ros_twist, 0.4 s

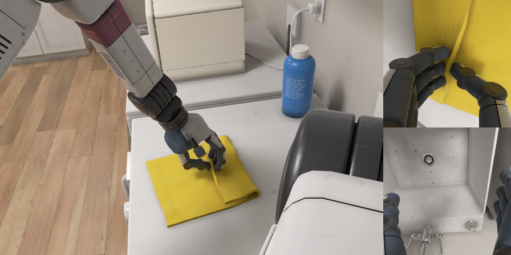R 507 23 547, 0 0 -100, 0 100 0, 126, tips 0 -75 145, 23 74 147, 0 74 147, -23 74 147. L 491 569 337, 43 9 -90, -88 -18 -44, 2, tips 0 12 145, 23 -7 146, 0 -8 147, -23 -7 146. Camera 430 -74 901, 3 81 -58, 99 -11 -9

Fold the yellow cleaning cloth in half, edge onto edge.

right_twist: {linear: {x: 0.000, y: 0.001, z: 0.000}, angular: {x: 0.00, y: 0.00, z: 0.00}}
right_gripper: {position: 0.126}
right_thumb: {thumb_x: 0.000, thumb_y: 0.000, thumb_z: 0.000}
right_index: {index_x: 0.000, index_y: 0.000, index_z: 0.000}
right_middle: {middle_x: 0.000, middle_y: 0.000, middle_z: 0.000}
right_ring: {ring_x: 0.000, ring_y: 0.000, ring_z: 0.000}
left_twist: {linear: {x: -0.154, y: -0.030, z: 0.000}, angular: {x: 0.05, y: -0.32, z: -0.01}}
left_gripper: {position: 0.000}
left_thumb: {thumb_x: 0.000, thumb_y: 0.000, thumb_z: 0.000}
left_index: {index_x: 0.000, index_y: 0.000, index_z: 0.000}
left_middle: {middle_x: 0.000, middle_y: 0.000, middle_z: 0.000}
left_ring: {ring_x: 0.000, ring_y: 0.000, ring_z: 0.000}
